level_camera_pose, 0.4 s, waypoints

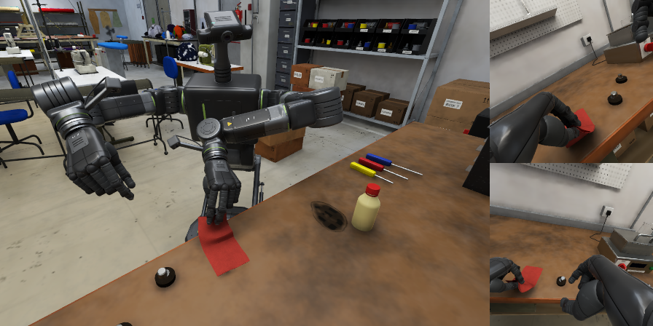R -230 289 405, 44 89 6, 32 -10 -94, 17, tips 15 24 125, 15 70 126, 6 44 74, -10 40 66, -22 40 59. L -70 395 437, -7 90 -44, -40 38 83, 0, tips 14 -38 125, 25 -48 125, 6 -50 127, -10 -42 57, -22 -41 52. Camera 451, 0 49 87, 100 -1 0
R443572351544589506532490406017t500500500i500500500m500500500r500500500l500500500 L482599359493590456460538583000t500500500i500500500m500500500r500500500l500500500

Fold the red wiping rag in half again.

R443572351543590505532490406017m500500499 L487598352479596481454508588000t502489496i498505498m500507496r499500500
